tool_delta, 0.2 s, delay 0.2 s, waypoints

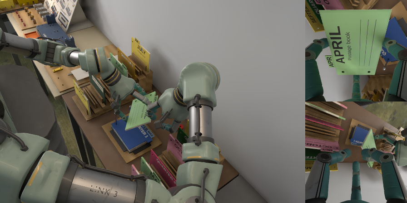R 58 591 484, -29 92 26, -38 -36 85, 28, tips 0 -22 146, 19 11 146, -19 11 146. L -5 680 603, 60 80 -9, -75 52 -41, 120, tips 0 66 146, 57 -35 146, -61 -34 146. Base. Camera 870, 4 73 68, 100 -5 0

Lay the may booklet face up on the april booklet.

R530432535531492450501t500501499i500500500m501499500 L498527517472463451485t500491501i494506501m505504501 B500500500
